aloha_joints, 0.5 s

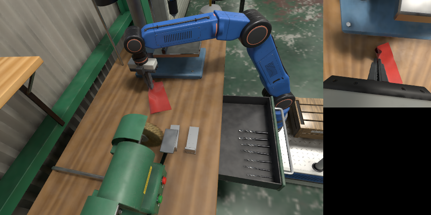R joints -20 22 64 0 94 -66, 963 184 235, 0 -1 -100, -100 7 0, 3. Camera 614 802 895, 30 -57 -77, -95 -23 -20
[-0.354, 0.377, 1.124, -0.007, 1.638, -1.146, 0.02]

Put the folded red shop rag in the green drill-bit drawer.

[-0.363, 0.375, 1.106, -0.007, 1.658, -1.138, 0.00]
